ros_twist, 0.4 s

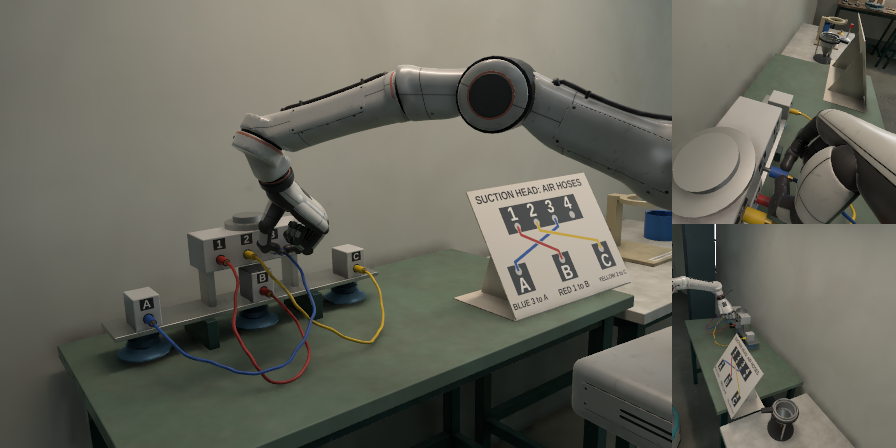R 802 320 171, 39 21 -89, 7 -98 -20, 0, tips 26 51 155, 26 79 157, 9 64 89, -14 61 79, -31 59 72. Base. Camera -297 780 490, 86 -46 -21, -48 -87 -4

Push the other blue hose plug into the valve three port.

twist: {linear: {x: 0.049, y: 0.004, z: -0.002}, angular: {x: 0.00, y: 0.00, z: 0.00}}
gripper: {position: 0.000}
thumb: {thumb_x: 0.000, thumb_y: -0.003, thumb_z: 0.002}
index: {index_x: -0.002, index_y: 0.003, index_z: 0.002}
middle: {middle_x: 0.000, middle_y: 0.000, middle_z: 0.000}
ring: {ring_x: 0.000, ring_y: 0.000, ring_z: 0.000}
little: {little_x: 0.000, little_y: 0.000, little_z: 0.000}
cmd_vel: {linear: {x: -0.002, y: 0.000}, angular: {z: 0.002}}
